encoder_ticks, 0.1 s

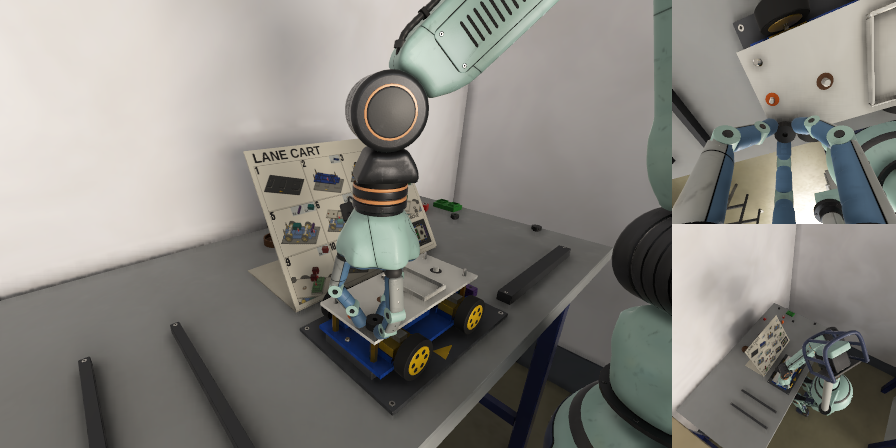R joints -46 -3 130 -11 46 -167, 216 228 93, 0 0 -100, -76 -65 0, 19, tips 0 -16 146, 16 9 147, -15 9 147. Torso joints 165. Base. Camera -20 488 360, 71 -60 -37, -64 -77 0
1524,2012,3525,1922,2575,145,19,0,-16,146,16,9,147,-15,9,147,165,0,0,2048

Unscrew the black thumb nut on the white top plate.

1524,2012,3525,1919,2575,199,21,0,-18,146,18,11,147,-17,9,147,165,0,0,2048
